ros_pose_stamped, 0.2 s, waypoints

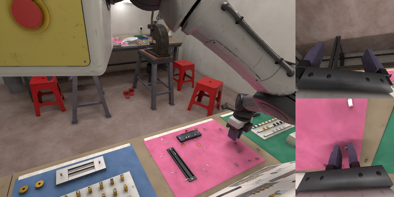R 181 -658 41, 0 1 -100, 41 -91 0, 18. L 537 186 182, 0 0 -100, 0 -100 0, 94. Base. Camera -339 -189 554, 86 -11 -51, -10 -99 3
right_pose: {position: {x: 0.1812, y: -0.6578, z: 0.0406}, orientation: {x: -0.978, y: -0.210, z: -0.001, w: 0.003}}
right_gripper: {position: 0.0182}
left_pose: {position: {x: 0.5370, y: 0.1863, z: 0.1822}, orientation: {x: 1.000, y: 0.000, z: 0.000, w: 0.000}}
left_gripper: {position: 0.0940}
base: {forward: 0.0000, left: 0.0000, turn_left: 0.000}

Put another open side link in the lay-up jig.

right_pose: {position: {x: 0.1811, y: -0.6587, z: 0.0336}, orientation: {x: -0.977, y: -0.212, z: 0.000, w: -0.001}}
left_pose: {position: {x: 0.5369, y: 0.1870, z: 0.1822}, orientation: {x: 1.000, y: 0.000, z: 0.000, w: 0.000}}
